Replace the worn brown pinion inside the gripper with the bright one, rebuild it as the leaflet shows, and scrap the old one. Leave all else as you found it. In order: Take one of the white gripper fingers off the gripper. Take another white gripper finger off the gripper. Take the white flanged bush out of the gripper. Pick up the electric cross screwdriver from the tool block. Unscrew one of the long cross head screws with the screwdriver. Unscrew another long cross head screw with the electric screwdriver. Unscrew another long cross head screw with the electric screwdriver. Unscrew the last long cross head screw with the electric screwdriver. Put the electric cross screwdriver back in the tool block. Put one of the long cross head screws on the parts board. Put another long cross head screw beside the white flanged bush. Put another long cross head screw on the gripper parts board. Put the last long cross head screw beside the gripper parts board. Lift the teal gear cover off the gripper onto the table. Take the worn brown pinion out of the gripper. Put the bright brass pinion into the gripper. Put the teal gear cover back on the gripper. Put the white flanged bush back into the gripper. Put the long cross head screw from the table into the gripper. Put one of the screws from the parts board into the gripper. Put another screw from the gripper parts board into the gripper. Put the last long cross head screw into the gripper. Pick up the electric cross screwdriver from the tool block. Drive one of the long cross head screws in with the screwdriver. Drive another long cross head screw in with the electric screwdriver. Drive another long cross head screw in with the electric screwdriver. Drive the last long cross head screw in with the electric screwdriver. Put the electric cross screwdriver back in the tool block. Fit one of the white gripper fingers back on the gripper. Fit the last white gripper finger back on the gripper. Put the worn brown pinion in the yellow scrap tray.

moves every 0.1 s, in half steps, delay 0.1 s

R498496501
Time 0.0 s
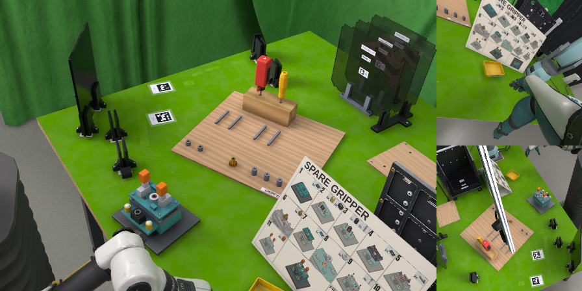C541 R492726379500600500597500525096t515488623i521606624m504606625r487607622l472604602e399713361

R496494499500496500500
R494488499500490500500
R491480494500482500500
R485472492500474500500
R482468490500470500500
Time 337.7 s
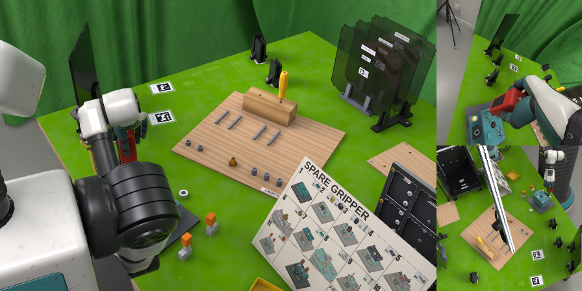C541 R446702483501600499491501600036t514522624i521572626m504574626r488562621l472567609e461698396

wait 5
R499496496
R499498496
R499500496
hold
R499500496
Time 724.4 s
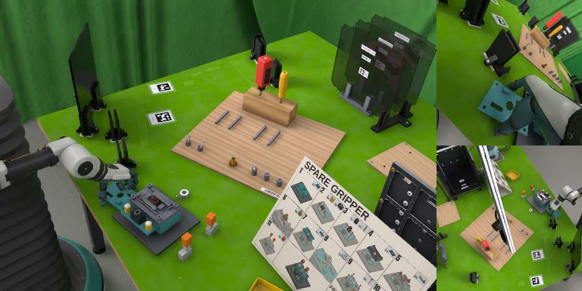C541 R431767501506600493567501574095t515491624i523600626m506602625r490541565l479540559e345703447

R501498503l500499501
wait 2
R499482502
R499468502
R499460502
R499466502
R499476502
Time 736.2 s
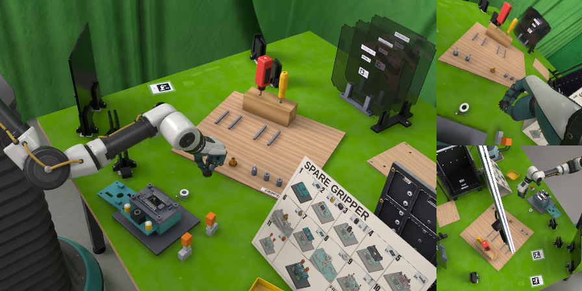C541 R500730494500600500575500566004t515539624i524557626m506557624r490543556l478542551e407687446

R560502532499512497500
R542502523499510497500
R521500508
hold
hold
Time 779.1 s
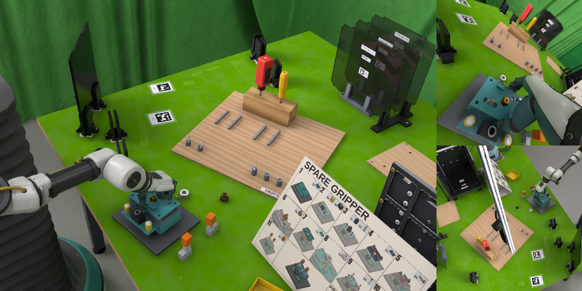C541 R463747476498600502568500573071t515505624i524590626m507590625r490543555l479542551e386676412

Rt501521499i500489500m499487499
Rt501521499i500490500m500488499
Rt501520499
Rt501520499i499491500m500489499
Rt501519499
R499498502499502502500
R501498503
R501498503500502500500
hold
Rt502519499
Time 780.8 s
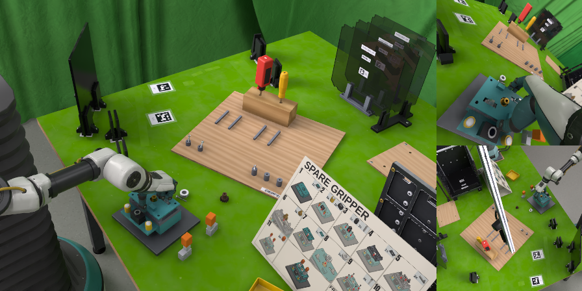C541 R463747476498600502569499572072t515504624i523590625m506590625r490543555l479542551e386676412

R498498504t499500500i500500501m500499500
Rt500498500i500502500m500502500
Rt500496500i500504500m500504500
Rt501493500i500506499m500506500r500499502l500499501
Rt501492500i500505500m500505500r500498506l501497503
Ri500501500m500502500r500498508l500498507
Rm500499500r500498507
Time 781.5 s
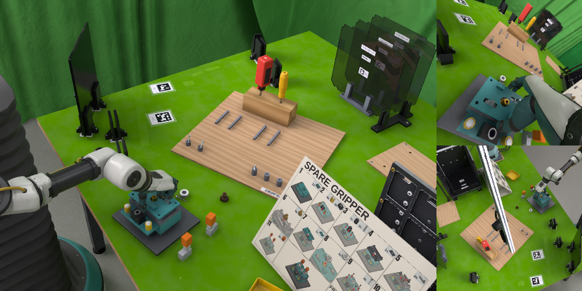C541 R463747477498600502569500572082t515500624i524597625m506597625r490542558l479540552e386677412

Rm500499500r500499505l500500505
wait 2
Rl500500501
Rt500495499
Rt500494499
hold
R497496501
hold
R498494499t501493499
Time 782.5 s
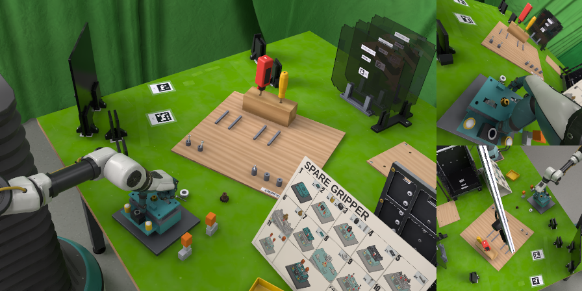C541 R463747477498600502569500572082t515499625i523596625m506596625r490540566l479539560e386677412

hold
hold
hold
Rt500501499i500495500m500495500
Rt500502500
Rt500503500i500495500m500495500
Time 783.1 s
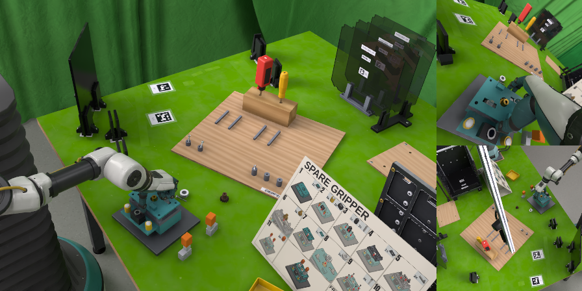C541 R463747476498600502569500572080t515499624i523593625m506594625r490540566l479539560e386676412

Rt500501500i501500500m500499500
Rt501505500i500498500m500498500l500500499
Rt501510501i500496501m500496500r500500497l500500497
Rt501512501i499494501m500494500
Rr500500497l501500497
Rt500512501i499493500m500493500r500500497l501501498
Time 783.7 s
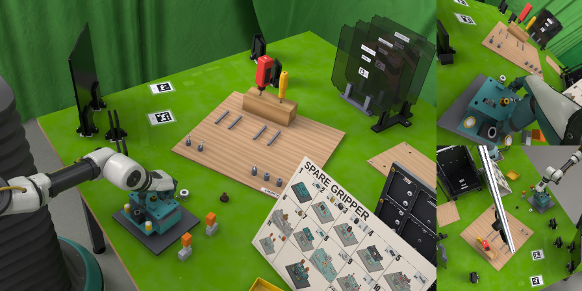C541 R463747476498600502569500572076t515501625i524592626m506592625r490540563l479539557e386676412

Rl500500498
Ri500494500r500500497l500500498
Rl500500498
Rm500494499r500501497l500501498
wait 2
R501496503r500501498l500501498
R502496501
hold
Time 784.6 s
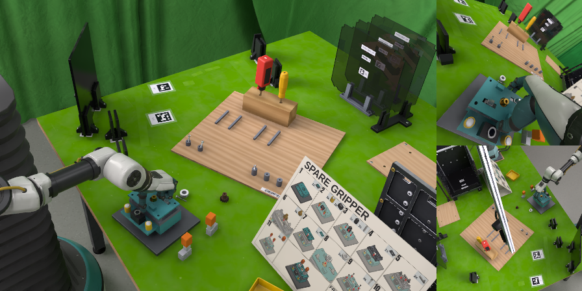C541 R463747476498600502569500572076t515501625i524591625m506591625r490541557l479541552e386676412

Rr499502499
hold
hold
hold
hold
R501496503
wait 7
R496496503
hold
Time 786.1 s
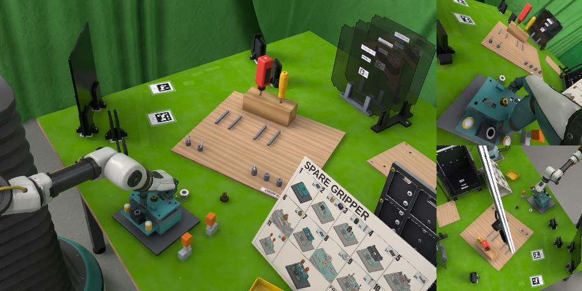C541 R464747476498600502569500572076t515501625i524591625m506591625r489543556l479541551e386676412

hold
R499498502
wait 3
Rt500506500i500497500m500497500
Rt501500500i500499500m500499500
Rt500498500i500502500m500502500
Rt500498500i500503500m500503500
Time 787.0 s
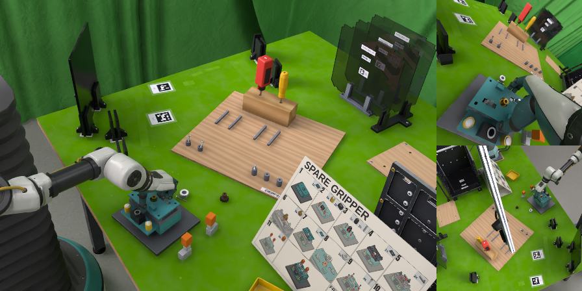C541 R463747476498600502569500572078t515499624i524591625m506592625r489543556l479541551e386676412

hold
hold
Rt500499500
hold
hold
Rt500498500
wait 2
R499492502
R499484502
R498480504t500498500
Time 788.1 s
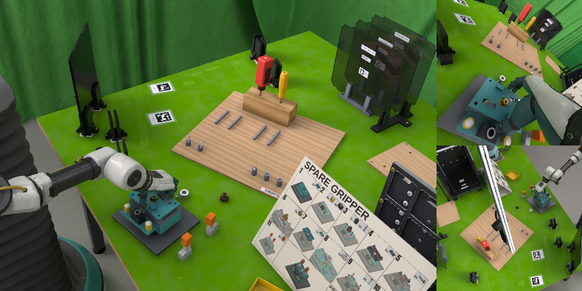C541 R464746476498600502569500572081t515498625i524594625m506594625r489543556l479541551e386676412

R498480504t500499500i500502500m500502500r500499501l500499501
R500486504t500501500r500499502l501497503
Rr500498506l500498505
Rr500499504
Rr500499507
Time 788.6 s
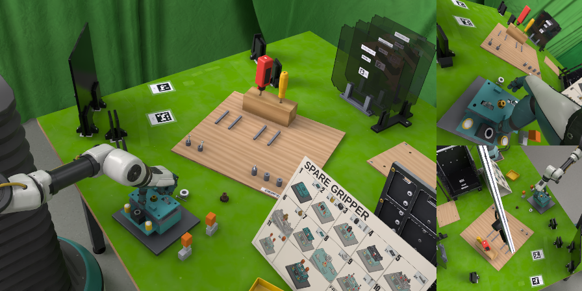C541 R464743477498600502569500572084t515497625i524596625m506596625r490542559l479539554e388672410

Rl500501503
R499486502t500510500i500488500m500488500r500499504l501500504
R498468499
R502460505500494500500t500509500i500489500m500488500
R508466515500482500500t500509499i500489500m500488500
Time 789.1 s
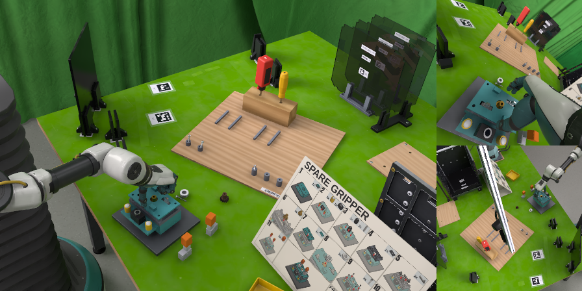C541 R464741476498600502569500572067t515505625i524586626m506587625r490540566l479539559e390669408

R514480525498470499500t500509500i500488500m500488500
R516488530498464499500t500509500i500495500m500495500
R516492530498462499500t500501500i500499500
R516492530499462497500t501504499i500497499m500497499r500500499l500500499
R516494530499462497500t500503500i500497500m500497500r501500500l500499500
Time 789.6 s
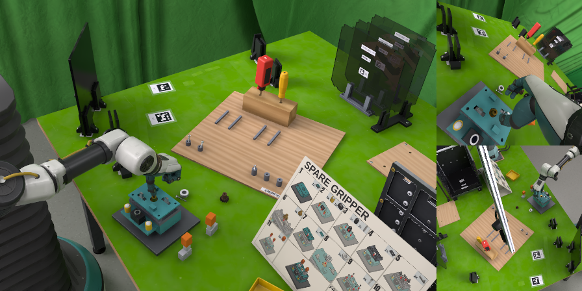C541 R467736481498600501550500587044t515516625i524575626m506575625r490540566l479539560e396669412

R515494529499462497500t500505500l500500501
R515494528498462499500t500502500l500500501
R516494526498462499500t500508499i500496499m500496499r500500499l500501499
R515496528498462499500t500501500i500499500m501500500r499500500l500500499
R515502528499462497500i500501500m500501500
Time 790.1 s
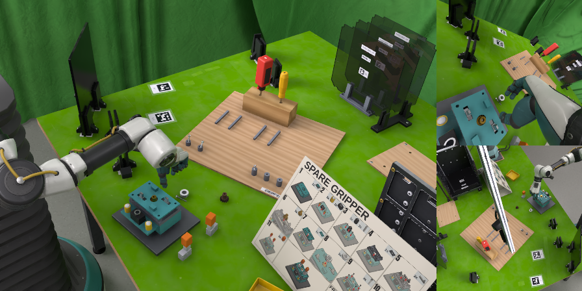C541 R471735488500600500518500598036t515521624i524572625m506572625r491540566l479539560e401679425

R518508527500462500500l500500501
R518510527500462500500t500499500i500501500
R516510526500462500500
R517510524498462499500
R518508522498464499500
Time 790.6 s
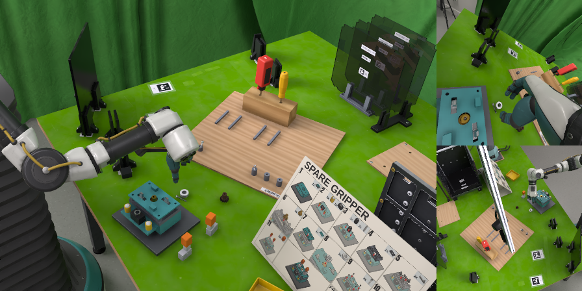C541 R476738495500600500484500599037t515521624i524572625m506572625r490540566l479539560e409684444

R515508523498464499500
R514510525500462500500
R512512526500462500500
R511510523500466500500
R507506517498474499500
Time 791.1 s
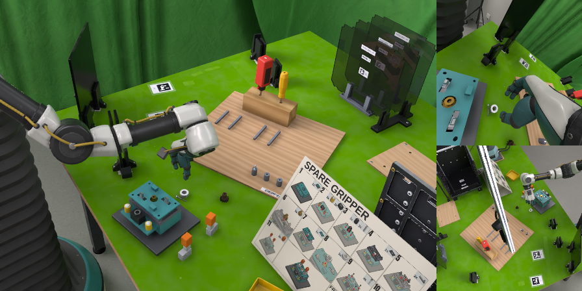C541 R481741501500600500453500588037t515521624i524572625m506572625r490540566l478539560e419681465

R502500510498484499500
hold
R496496500
hold
hold
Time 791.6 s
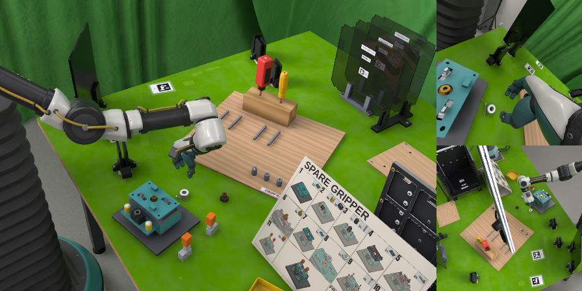C541 R482743503500600500442500581037t515521624i524572625m506572625r490540566l478539560e423675475

hold
hold
R496494500
R494494499
hold
hold
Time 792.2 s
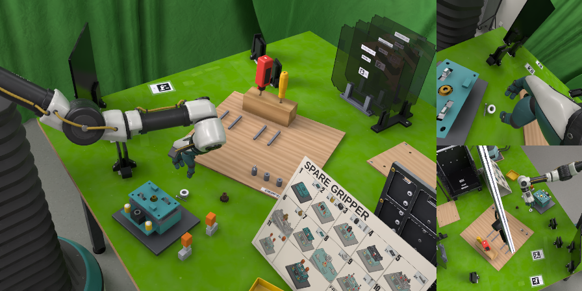C541 R482743503500600499442501581037t515521624i524572625m506572625r490540566l478539560e423676474

hold
R497500501
R496512503e504512502
R496528503e502532501
R496546500e502546501
R498552499e506544505
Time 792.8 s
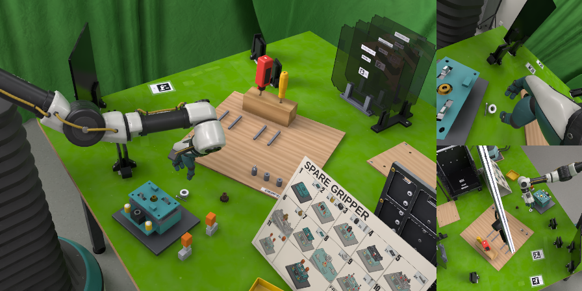C541 R482746504500600499442501581037t515521624i524572625m506572625r490540566l478539560e423678475

R498548499e505544503
R497542501e503548499
R496538500e501550494
R496532500e499550493
R497520501e497550487
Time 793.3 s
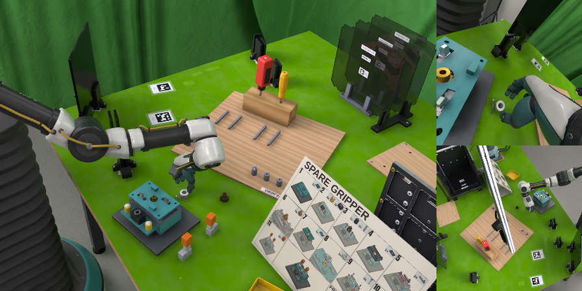C541 R482760504500600499442501581037t515521624i524572625m506572625r490540566l478539560e423691475

hold
hold
hold
hold
hold
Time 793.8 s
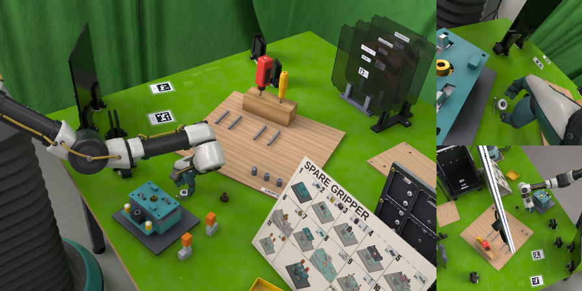C541 R482762504500600499442501581037t515521624i524572625m506572625r490540566l478539560e423698473

R496508500
R494518499
R494514499
hold
R496498500
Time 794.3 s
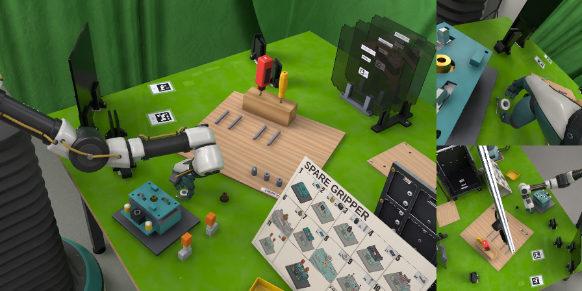C541 R481765503500600499442500581037t515521624i524572625m506572625r490540566l478539560e423698474

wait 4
R497498501
R497502501
R498504499
R496502498
hold
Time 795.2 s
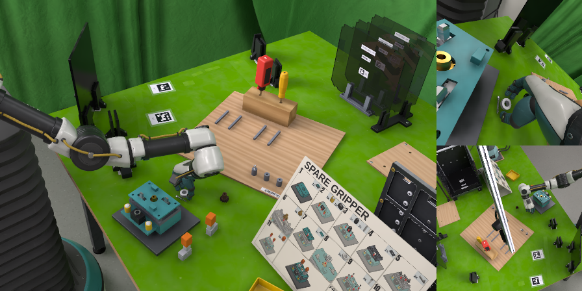C541 R482767503500600499442500581037t515521624i524572625m506572625r490540566l478539560e423697475

hold
hold
R497498501t500505500i500495500m500495500
hold
Ri500495500m500495500
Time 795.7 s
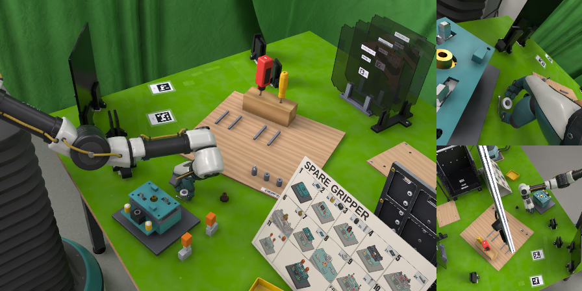C541 R482767503500600500442500581032t515523624i524570625m506570625r490540566l478539560e424697475

Rt500504500i500495500m500495500
Rt500504500i500495500m500495500
Rt500504500i500495500m500495500
Rt500499500i500499500m500495500
Rm500498500
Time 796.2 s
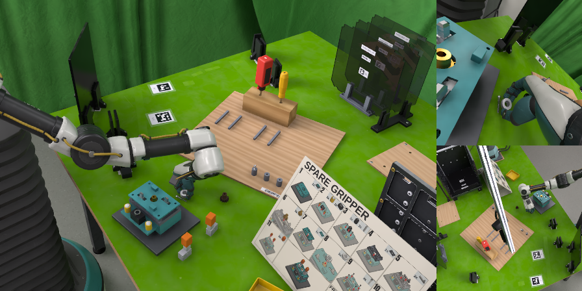C541 R482767503500600500442500581021t515527625i524564626m506563625r490540566l478539560e424697475

R496498500t500506499i499497499m500499499l500500499
Rt501512497i499495498m500498498r500501498l500500497
R496496500t501509498i499496499m500499499r500500497l501500497
Rt501508498i499496499m500498499
Ri499495499m500497499r500500497l501501498
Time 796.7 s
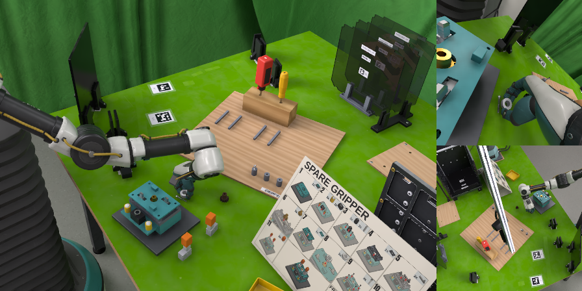C541 R482767503500600499442500581020t515529624i524564625m506563625r490540564l479539557e424697475

Ri499494499r500500497l501500498
R496494500t501508498m500496499l500500498
R496490500r500500497l500500498
R496484500t501509498l500500498
R497484501r500501497l500501498
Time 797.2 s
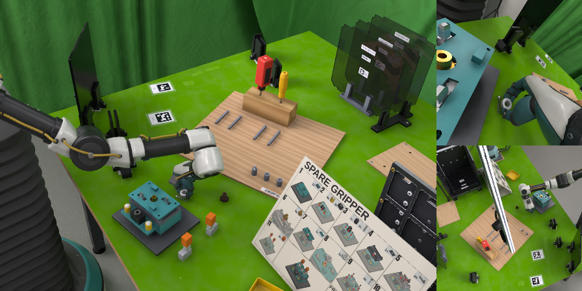C541 R481766503500600499442501581020t515528624i523563626m506562625r490540560l479540554e423697475

Rl500501498
Rt501510498r500501498
Ri499494498r500501498l500501499
Rl500501499
R496492500i499493498r500501499
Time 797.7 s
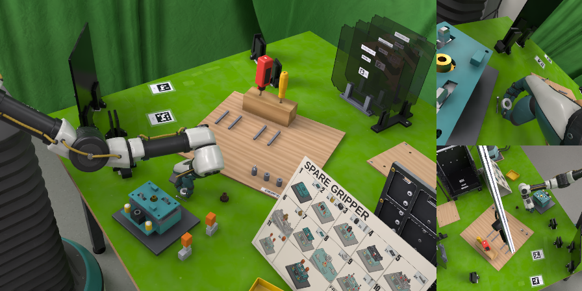C541 R482765503500600499442501581020t515529624i523563626m506562625r490541557l478541551e423697474

R496478498t501511497r500502499
R495462496m500496498
R493442492501498498500
R487430489t502511497
R485424490500498500500
